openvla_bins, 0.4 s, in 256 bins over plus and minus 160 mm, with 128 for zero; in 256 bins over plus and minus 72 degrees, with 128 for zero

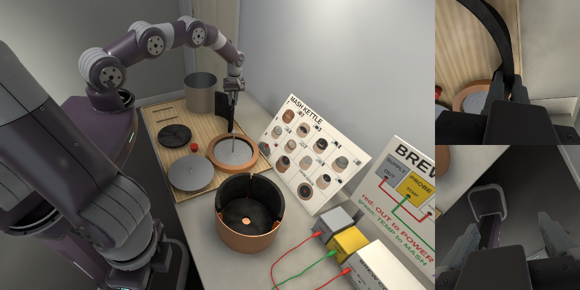R -118 231 416, 0 72 70, -10 69 -71, 94. L 76 -214 1168, 0 72 70, 99 -8 9, 15. Base. Camera 819, 0 -72 -70

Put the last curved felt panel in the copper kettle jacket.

128 128 128 128 128 128 255 127 115 77 128 137 136 25 128 128 128
